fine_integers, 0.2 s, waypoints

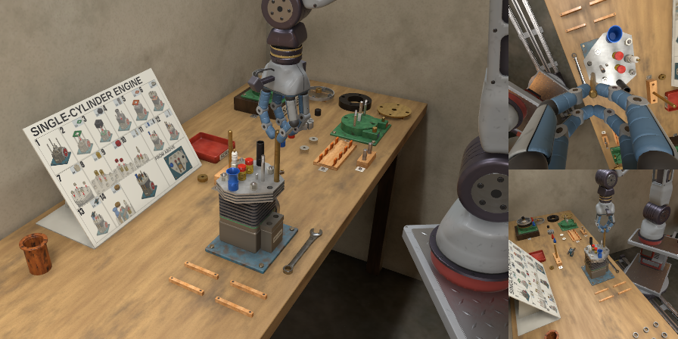R 644 -182 283, 0 0 -100, 67 -74 0, 5, tips 19 -10 146, 18 11 146, -18 5 145, -18 -5 145. Base. Camera 755 753 761, -5 -85 -52, -100 6 0
64412,-18164,28297,29308,11219,30,507,1869,-1016,14603,1842,1090,14577,-1842,528,14543,-1842,-492,14544,0,0,0

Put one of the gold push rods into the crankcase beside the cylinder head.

64412,-18163,25626,29307,11219,34,0,1868,585,13805,1842,-1190,13386,-1842,-1576,13392,-1842,1690,13261,1,5,2
